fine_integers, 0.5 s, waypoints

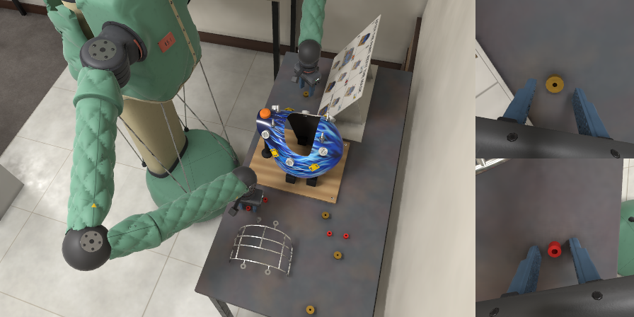R 539 -313 733, 0 0 -100, -99 -17 0, 38. L 548 259 762, 0 0 -100, -87 50 0, 48. Base. Camera 881 -822 2044, -30 44 -85, 90 43 -10
53947,-31288,73344,-24002,20210,27,3828,54813,25930,76189,15697,-27213,-7,4799,0,0,0

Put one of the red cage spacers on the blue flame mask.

53928,-31291,73426,-23998,20213,22,0,54836,25918,76174,15694,-27204,10,4799,-3,5,0
